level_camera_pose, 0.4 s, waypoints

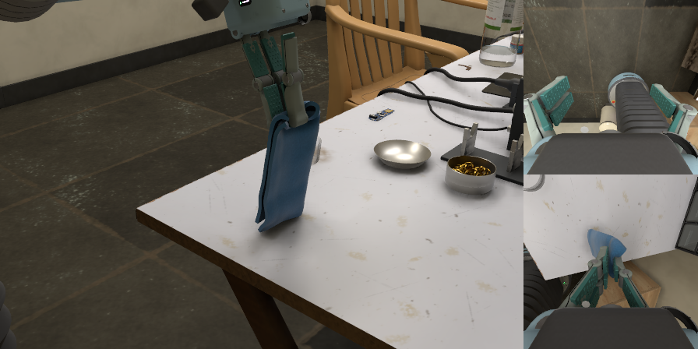R 31 252 647, 24 94 -23, 66 -33 -68, 7. L -354 100 1204, 0 100 0, 74 0 -67, 120. Camera 395, 0 45 89, 100 0 0
R508563412524594477566467432007 L411525551500600500574500433120

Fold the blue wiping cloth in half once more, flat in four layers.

R507564412528593475569462438005 L412525551
